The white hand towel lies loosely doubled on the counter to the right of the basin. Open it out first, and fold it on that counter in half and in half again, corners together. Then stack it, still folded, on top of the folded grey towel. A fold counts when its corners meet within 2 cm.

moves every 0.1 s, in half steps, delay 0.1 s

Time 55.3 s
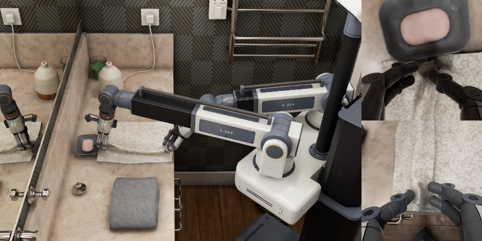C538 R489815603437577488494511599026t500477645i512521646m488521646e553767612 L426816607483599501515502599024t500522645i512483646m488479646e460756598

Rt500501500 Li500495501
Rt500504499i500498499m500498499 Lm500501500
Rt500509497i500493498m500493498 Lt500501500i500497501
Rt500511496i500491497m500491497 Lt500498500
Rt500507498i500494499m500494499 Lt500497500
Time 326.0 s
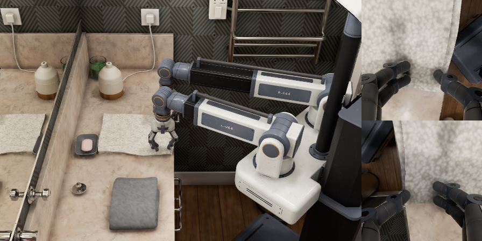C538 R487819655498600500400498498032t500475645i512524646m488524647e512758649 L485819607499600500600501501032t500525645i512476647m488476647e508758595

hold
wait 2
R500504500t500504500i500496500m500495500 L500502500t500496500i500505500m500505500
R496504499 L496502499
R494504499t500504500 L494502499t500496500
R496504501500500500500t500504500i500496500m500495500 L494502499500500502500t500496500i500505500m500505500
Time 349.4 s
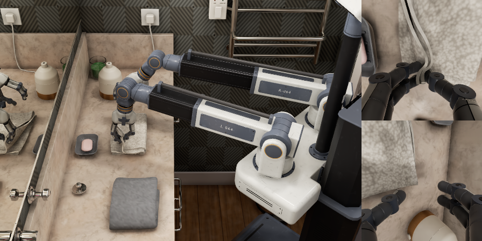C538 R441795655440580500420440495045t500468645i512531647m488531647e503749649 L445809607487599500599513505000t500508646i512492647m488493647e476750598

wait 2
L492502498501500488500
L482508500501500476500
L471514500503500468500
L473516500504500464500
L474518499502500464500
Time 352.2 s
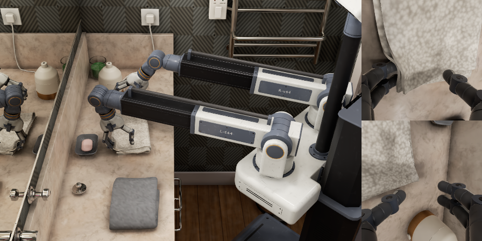C538 R441795655440580500420440495045t500468645i512531647m488531647e503749649 L445815607529596499596471495060t500539646i512462647m488462647e451757599

L509494498498520500500
L509494496500520500500
L507494495500520500500
L507494495500518500500
L507494497500516500500
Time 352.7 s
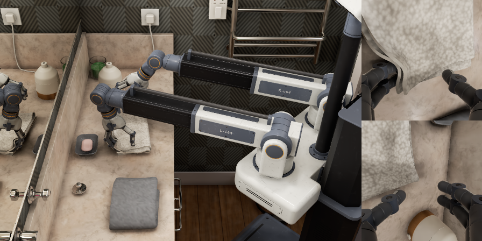C538 R441795655440580500420440495045t500468645i512531647m488531647e503749649 L446815606529596494593471478060t500539646i512462647m488462647e452756601

L509496496500516500500
L509498494500514502500
L509500494501510504500
L509502496501508504500
L509502496501506504500
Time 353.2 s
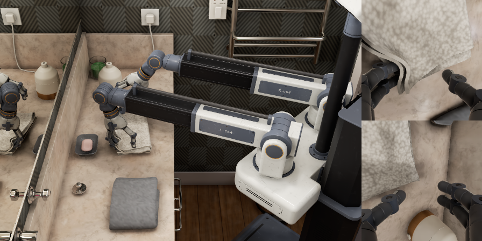C538 R441795655440580500420440495045t500468645i512531647m488531647e503749649 L448815604526596491590472467060t500539646i512462647m488462647e456756601

L509502498501502504500
L507502497503500505500
L505500497503500505500
L505500497501500504500
hold
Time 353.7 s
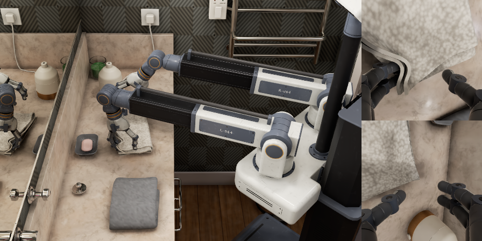C538 R441795655440580500420440495045t500468645i512531647m488531647e503749649 L449816604523597492591476465060t500539646i512462647m488462647e458757600

L504498501500500502500
L502496500i500501500
hold
hold
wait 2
L506502501502490509500
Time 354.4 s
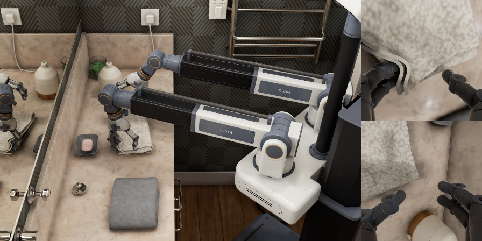C538 R441795655440580500420440495045t500468645i512531647m488531647e503749649 L449816604521597492591477465059t500539646i512463647m488462647e459757600

L509506504505482515500
L511510504508484522500
L510512502507492524500
L508508500505496517500
L504504499502498509500
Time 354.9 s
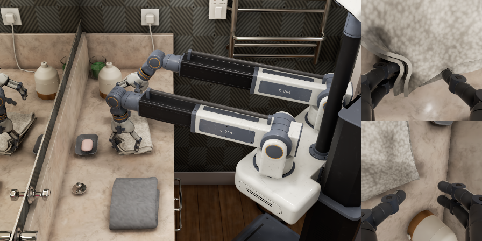C538 R441795655440580500420440495045t500468645i512531647m488531647e503749649 L450819605507600498596493474059t500539646i512463646m488462647e470758596

hold
hold
L502500500i500499501
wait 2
L504500499500500500500t500504500i500495500m500496500
L508500500500498500500t500512499i500487500m500490500
L510500500500496500500t500513499i500485500
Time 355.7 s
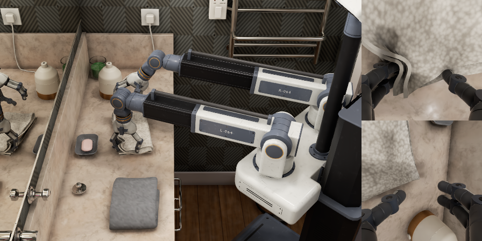C538 R441795655440580500420440495045t500468645i512531647m488531647e503749649 L450819605504600500597496475061t500540646i512462647m488461647e472758596

L510500500500494500500t500512499i500486500
L508500502500494500500t500508500i500489500
L508500502t500501501
L506500501498496498500t500497501
L506500499t500495501i500497500m500501500
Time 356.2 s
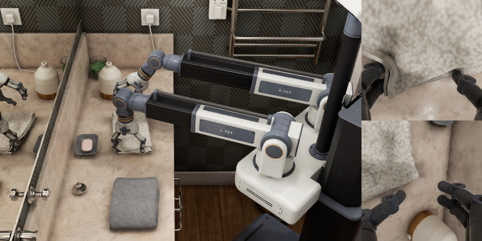C538 R441795655440580500420440495045t500468645i512531647m488531647e503749649 L452819605503600500598497479085t500553645i512449647m488453647e473758596

Lt500491500i500505500m500505500
Lt500485499i500511500m500510500
Lt500479498i500517500m500516499
Li500515500
Lt500488498i500514499m500512499
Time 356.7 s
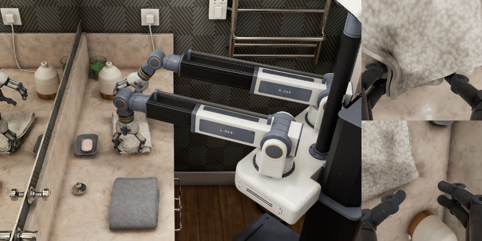C538 R441795655440580500420440495045t500468645i512531647m488531647e503749649 L453819605504600500598496480057t500534645i512458646m488463646e473758596

Lt500493499i500511499m500509499
L502498500t500497500m500507500
L502498500500500500500t500499501
Li500503501
hold
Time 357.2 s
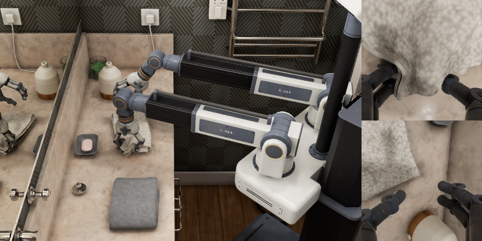C538 R441795655440580500420440495045t500468645i512531647m488531647e503749649 L453819605504600500598496480037t500526644i512470645m488474646e473758596

Lt500500501i500501501
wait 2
L500494500i500501500
L500492500
L500492498m500500501
L502492498
hold
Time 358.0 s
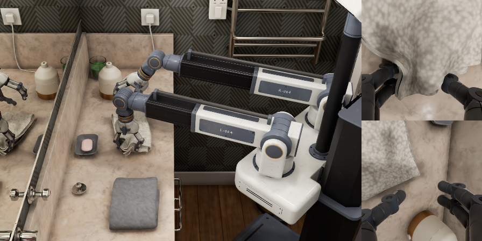C538 R441795655440580500420440495045t500468645i512531647m488531647e503749649 L452819605504600500598496480037t500526645i512471646m488474646e473757596

Lm500501500
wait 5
L502496500t500501500
L502494500t500508501i500494501m500493501
Lt500519501i500484501m500481501
Lt500525500i500478500m500475500
Lm500479499
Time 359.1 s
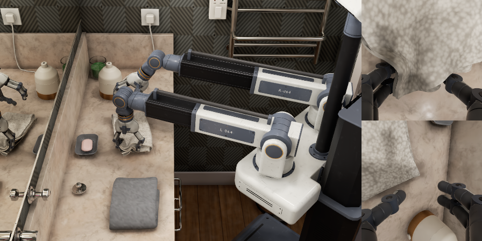C538 R441795655440580500420440495045t500468645i512531647m488531647e503749649 L452818605504600500598496480057t500538646i512463647m488465648e473757596

Li500489499
hold
hold
hold
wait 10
L502496500502500511500
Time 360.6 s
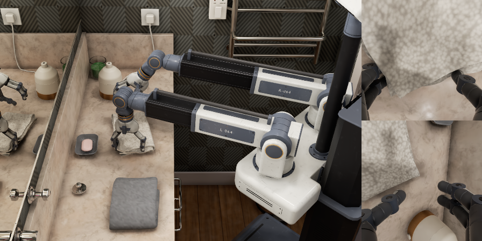C538 R441795655440580500420440495045t500468645i512531647m488531647e503749649 L452818605504600500598496480088t500553646i512448646m488448646e473757596

L504496503503500517500
L505496503503500515500
hold
hold
Li500509500m500509500
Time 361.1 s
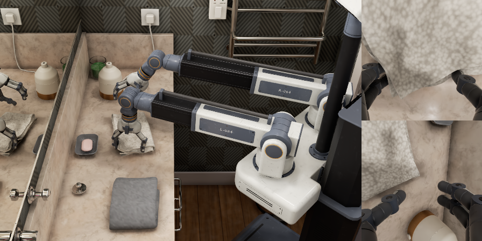C538 R441795655440580500420440495045t500468645i512531647m488531647e503749649 L452818605496600501598505480088t500553646i512448646m488448646e478757595

Li500514500m500514500
hold
hold
hold
hold
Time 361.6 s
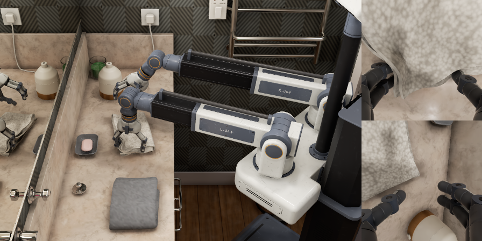C538 R441795655440580500420440495045t500468645i512531647m488531647e503749649 L452818605496600501598505480074t500553646i512462646m488462647e478757595

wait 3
L500504500498500489500
L500510502496500479500
L499508504495500483500
hold
hold
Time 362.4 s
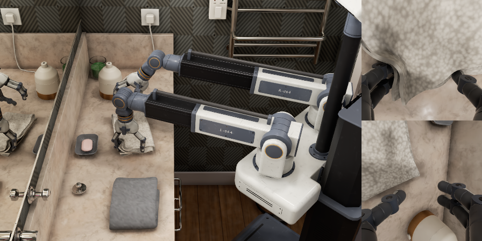C538 R441795655440580500420440495045t500468645i512531647m488531647e503749649 L452819606505600499598495480074t500553646i512462646m488462646e472758597

hold
L502500498t500509500
Lt500500503
Lt500500503
Lt500500502
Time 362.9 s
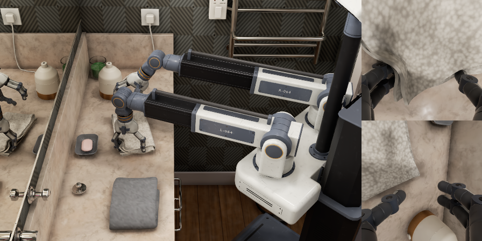C538 R441795655440580500420440495045t500468645i512531647m488531647e503749649 L452819606505600499598495480078t500557647i512462646m488462646e472758597

Lt500505501
Lt500507500
Lt500507500
Lt500508499
Lt500508499
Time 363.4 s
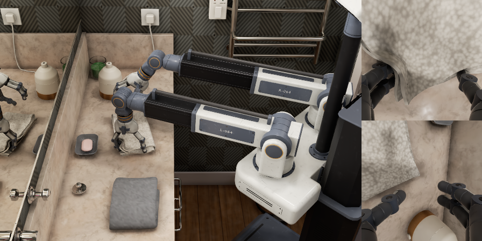C538 R441795655440580500420440495045t500468645i512531647m488531647e503749649 L452819606505600499598495480085t500564648i512462646m488462646e472758597

Lt500508498
Lt500508498
Lt500508497
hold
Lt500504499
